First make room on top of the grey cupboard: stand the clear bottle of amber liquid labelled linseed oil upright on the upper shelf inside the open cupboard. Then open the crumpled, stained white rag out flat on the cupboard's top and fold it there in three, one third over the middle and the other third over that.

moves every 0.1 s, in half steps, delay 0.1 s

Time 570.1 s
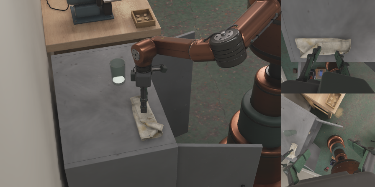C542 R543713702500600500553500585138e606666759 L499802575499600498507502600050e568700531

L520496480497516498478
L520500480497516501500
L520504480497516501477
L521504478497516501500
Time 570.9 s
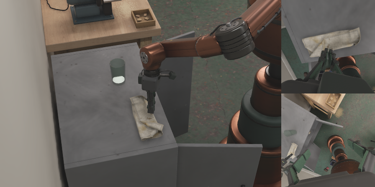C542 R543713702500600500553500585138e606666759 L506803567498600494527506596004e572691528

L512512489497516501500
L508518491497514501500
L505522496497510501500
L504528498
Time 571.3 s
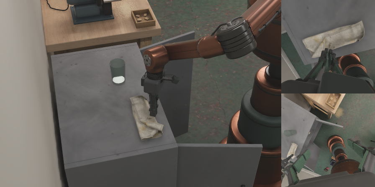C542 R543713702500600500553500585138e606666759 L508806566497600493535508593004e572692528

L501528498
L503526499
L502518501
L502510501
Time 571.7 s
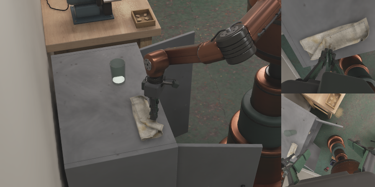C542 R543713702500600500553500585138e606666759 L508811565497600493536508593004e573697528

hold
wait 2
L500500500
L500502500498502499500
L500504500
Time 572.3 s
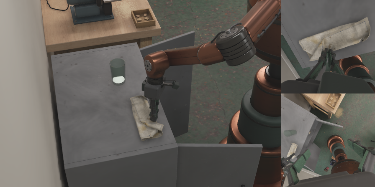C542 R543713702500600500553500585138e606666759 L508812565497600492536508593004e573698528

L502506501
L500506500
L500506500
L500506500
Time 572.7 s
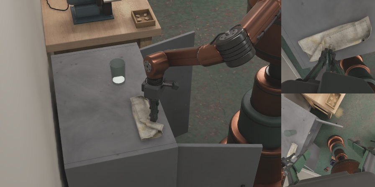C542 R543713702500600500553500585138e606666759 L508813565497600492537509593004e572699528

L502506501
L500506500503500499500
L499504494
L496504491506500499509
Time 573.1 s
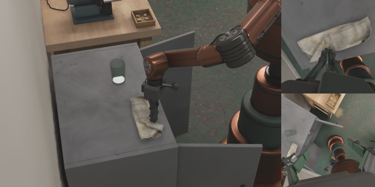C542 R543713702500600500553500585138e606666759 L507814565497600493537508593004e572699528

L496504488
L497504486504500498515
L499506487
L498506489501498498512
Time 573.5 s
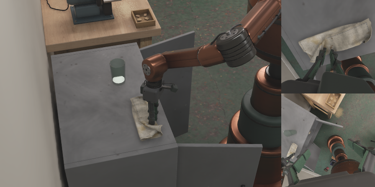C542 R543713702500600500553500585138e606666759 L506813563498600496537505593022e573698528

L499506487501500498500
L499506487501500498511
L497504486
L498506489500500500509
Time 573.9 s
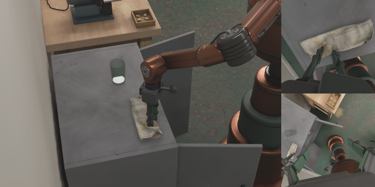C542 R543713702500600500553500585138e606666759 L506813561499600497537503593037e573698528

L499506487
L498506489500500500508
L499506487
L498506489500500500508
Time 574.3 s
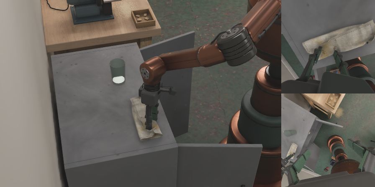C542 R543713702500600500553500585138e606666759 L505813560499600498537503593052e573697528

L499504487
L498504489498498499508
L498506489
L498506492498500499508
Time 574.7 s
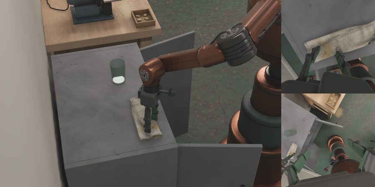C542 R543713702500600500553500585138e606666759 L504813558499600498536503593067e573698528

L498506489
L498506489500500500507
L498506489
L498504492500500500506
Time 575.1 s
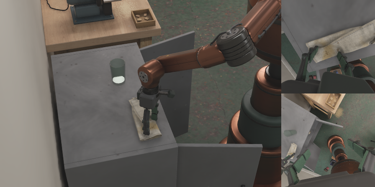C542 R543713702500600500553500585138e606666759 L504814556499600498537502593081e573698528

L498504492
L498506492498500499506
L498506492
L498504492499500502506
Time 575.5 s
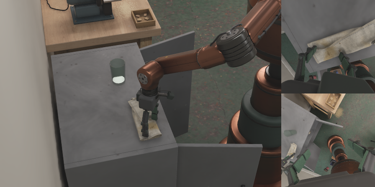C542 R543713702500600500553500585138e606666759 L503814555500600498537502593094e573699528

L498504492499500502500
L500506493499500502505
L500506493
L499504494500500500504
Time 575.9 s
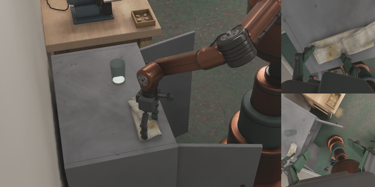C542 R543713702500600500553500585138e606666759 L503815553499600498537502593105e573699527

L498504492
L497504493498500499504
L497504493
L499504494499500502504
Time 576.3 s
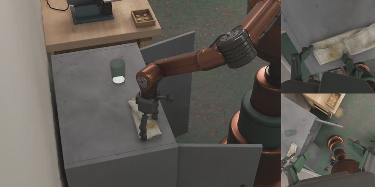C542 R543713702500600500553500585138e606666759 L502816552500600498537502593117e573700528

L499504494
L499504494500500500504
hold
hold
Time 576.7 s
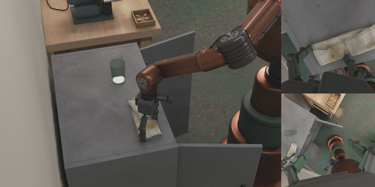C542 R543713702500600500553500585138e606666759 L502817551500600498537502593124e573700528

L500500500499500502497
hold
hold
hold
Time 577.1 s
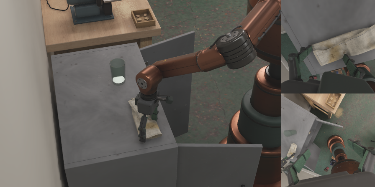C542 R543713702500600500553500585138e606666759 L502816551499600498537502593122e573700527

hold
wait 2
L500494500
L500482500
L500464500
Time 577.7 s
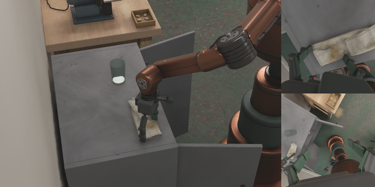C542 R543713702500600500553500585138e606666759 L502816551499600498537502593121e573699527

L501450503498498499490
L500446507498492499500
L499450516500484500476
L492456531500476500500
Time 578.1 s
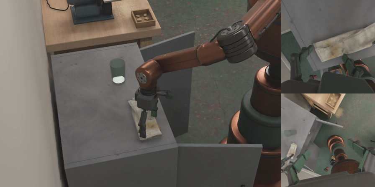C542 R543713702500600500553500585138e606666759 L502808552499600497534503594107e573691528

L484462544503472499480
L477468559503472499500
L475474562503472499479
L475482565501472498500
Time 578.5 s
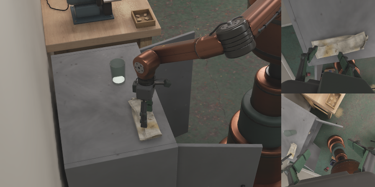C542 R543713702500600500553500585138e606666759 L499802560500600499518501598080e571692529

L477486563500472500479
L479494560500472500500
L480496554500472500479
L482498550502472501500
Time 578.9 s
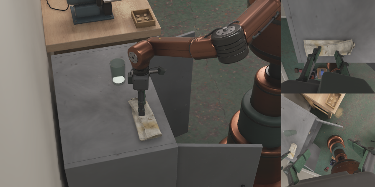C542 R543713702500600500553500585138e606666759 L494799570500600499501501600052e567700532

L483496549502472501478
L483496549502472501500
L482496548500472500480
L484498544500474500500
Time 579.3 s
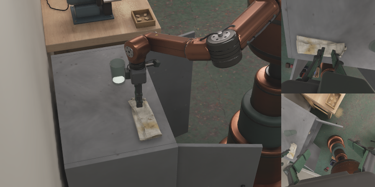C542 R543713702500600500553500585138e606666759 L491799579500600499483501599023e564706535

L486498541500476500500
L490498531499482502500
L493498522499486502500
L497498512
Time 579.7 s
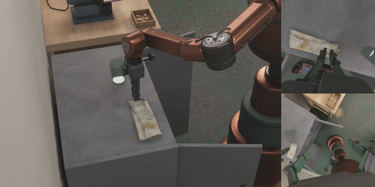C542 R543713702500600500553500585138e606666759 L488799585500600499470501595014e561710538

hold
hold
hold
L503500499500504500495
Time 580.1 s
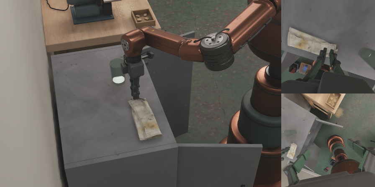C542 R543713702500600500553500585138e606666759 L488799586500600499468501595014e561710539

L503500499500510500500
L503500499500518500500
L503500499500524500500
L506502499500530500500
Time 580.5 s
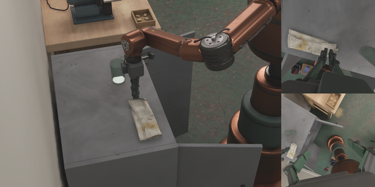C542 R543713702500600500553500585138e606666759 L488799586500600499477501597008e561710539

L506502499503534499500
L504504498503538499500
L503504499500538500500
L503504499500538500500
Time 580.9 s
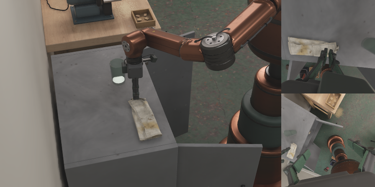C542 R543713702500600500553500585138e606666759 L489800586500600499501501600008e561710538

L503504499500538500500
L502504497500538500500
L502506497500538500500
L504506498500538500500
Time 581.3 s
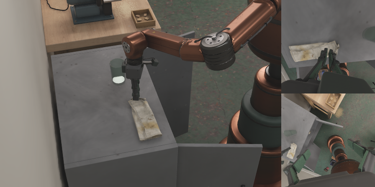C542 R543713702500600500553500585138e606666759 L489801586500600500525500597008e561709538

L503506499500538500500
L503508499500536500500
L503508499502536501500
L504508498503538499500
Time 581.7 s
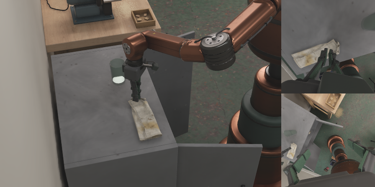C542 R543713702500600500553500585138e606666759 L489802586500600500543500590008e561710538

L505506496503538499500
L505506496501538498500
L505508496501538498500
L502508497502538497500
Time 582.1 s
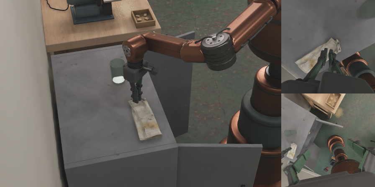C542 R543713702500600500553500585138e606666759 L490804585501600501566498575008e561709538

L502510497502538497500
L502510497504536498500
L504514498503536499500
L504518500503532499500
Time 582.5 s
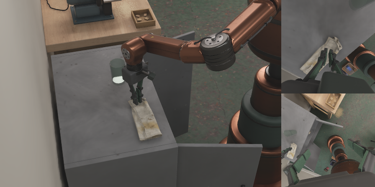C542 R543713702500600500553500585138e606666759 L490806584503600503579496561008e561710538

L503524502501526498500
L502528501
L500528500
L500520500500502500500
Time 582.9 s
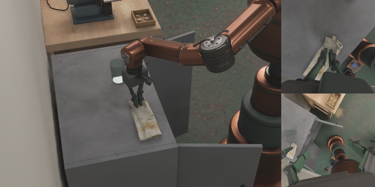C542 R543713702500600500553500585138e606666759 L491810584504600503586495551008e561714539

hold
hold
hold
hold
L502500501499500502500
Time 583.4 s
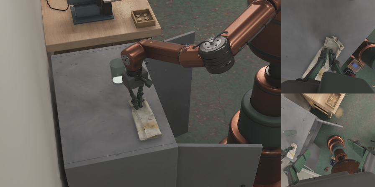C542 R543713702500600500553500585138e606666759 L491812584504600503586495551008e561714540

L501504503
L501506503
L501506503
L500506500
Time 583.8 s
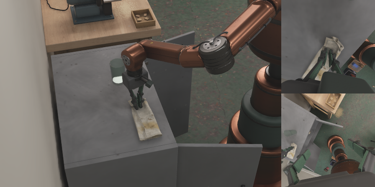C542 R543713702500600500553500585138e606666759 L491813585504600502586496551008e561715540

L500506500
L502506501
L502506501
L505506503499500502500
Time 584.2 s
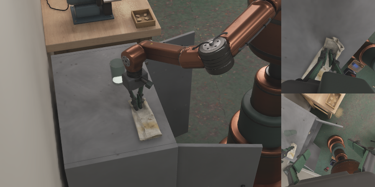C542 R543713702500600500553500585138e606666759 L490814585504600502586496551008e561716540

L508506505499500502508
L512506507499500502500
L515506507499500502514
L515506507
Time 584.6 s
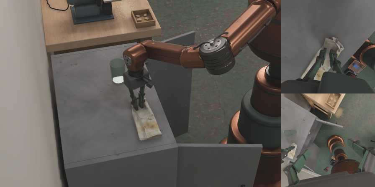C542 R543713702500600500553500585138e606666759 L492814585502600501586498551019e561715539

L515506507500500500513
L513508506500500500500
L513508506500500500511
L515508507
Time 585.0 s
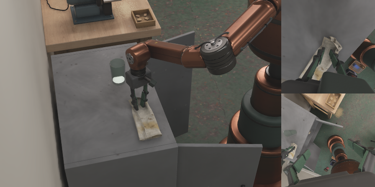C542 R543713702500600500553500585138e606666759 L493813586501600501586499551037e562715538

L515506507501500498508
L515506507
L513508506501500498507
L513508506
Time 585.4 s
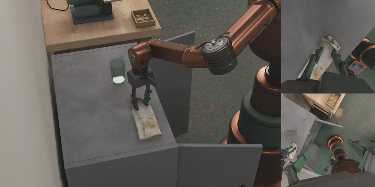C542 R543713702500600500553500585138e606666759 L495814588501600501586499551053e563714538

L513506506500500500508
L513506506
L510506504
L506506502499500497503
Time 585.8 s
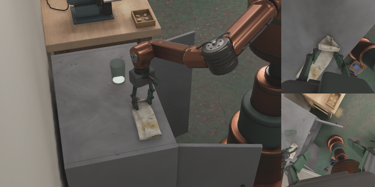C542 R543713702500600500553500585138e606666759 L497814588500600501586500551062e563714537

hold
hold
L503506499501500498500
L503506499501500498497
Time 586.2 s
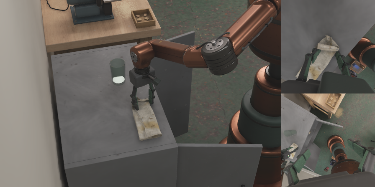C542 R543713702500600500553500585138e606666759 L497814588501600500586499551065e563714538

L504506500501500498509
L504506500
hold
hold
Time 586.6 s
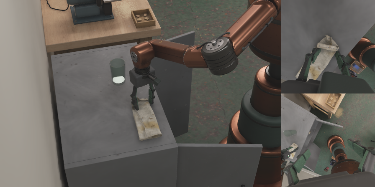C542 R543713702500600500553500585138e606666759 L497814589500600501586499551065e563714538

hold
hold
L503498499
L503488499
L503472499501498498500
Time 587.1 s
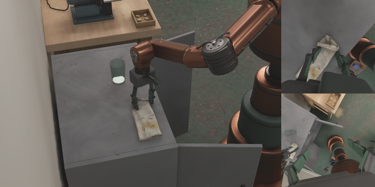C542 R543713702500600500553500585138e606666759 L497813589501600501586499551065e563714537

L503460499500496500496
L503462499500486500500
L503474499500476500490
L502484497500468500500
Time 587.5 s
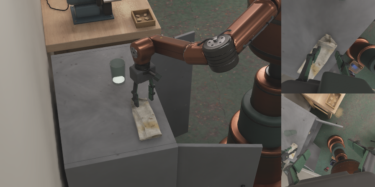C542 R543713702500600500553500585138e606666759 L497807588501600501582499557054e563710536

L502490497500466500489
L503492495500466500500
L506492494498466499490
L506492494498466499500
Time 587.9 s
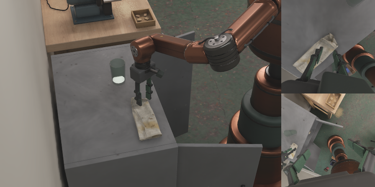C542 R543713702500600500553500585138e606666759 L498806587501600501566499575035e564708535

L506494494500466500491
L504496493500466500500
L505496492500466500489
L504496493500466500500
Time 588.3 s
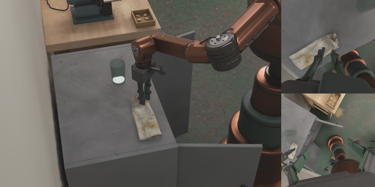C542 R543713702500600500553500585138e606666759 L498805586501600501551499586018e565708534

L504498493500468500491
L504500493500468500500
L504500493500466500500
L504500493500466500500
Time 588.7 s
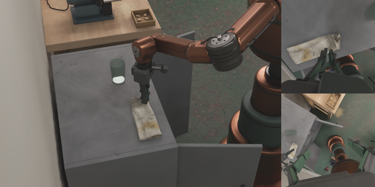C542 R543713702500600500553500585138e606666759 L499805585501600501533499594009e566707533

L506502494500466500500
L506504494500466500500
L505506496500466500500
L505506496500466500500
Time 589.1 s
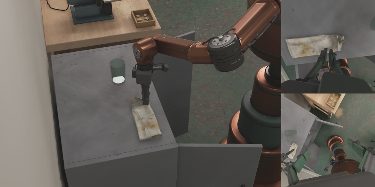C542 R543713702500600500553500585138e606666759 L500806583500600501510499600009e567707533

L505510496500466500500
L503512495500466500500
L502514497500468500500
L501516498500472500500
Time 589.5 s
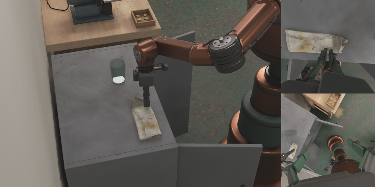C542 R543713702500600500553500585138e606666759 L500808583500600501491499600009e568709533

L502518501500478500500
L502522501
L502522501502494501500
hold
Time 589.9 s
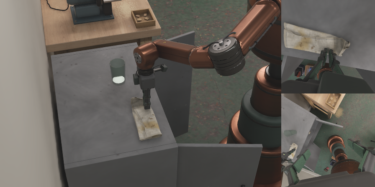C542 R543713702500600500553500585138e606666759 L500811583500600501481499598009e568712533

L501506498
hold
hold
L500502500
L499504502498502499500
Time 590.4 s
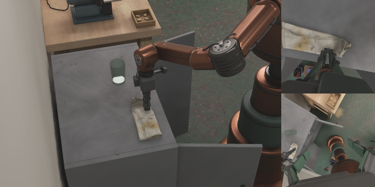C542 R543713702500600500553500585138e606666759 L500812582500600502481498598009e568712533

L497506501
L497506501
L499506502
L502506501499500502500
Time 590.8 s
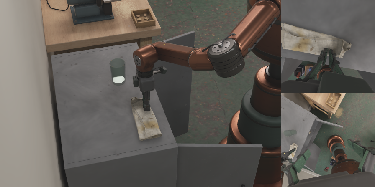C542 R543713702500600500553500585138e606666759 L500813582501600501482499598009e567714534

hold
hold
L501504503
L498506506
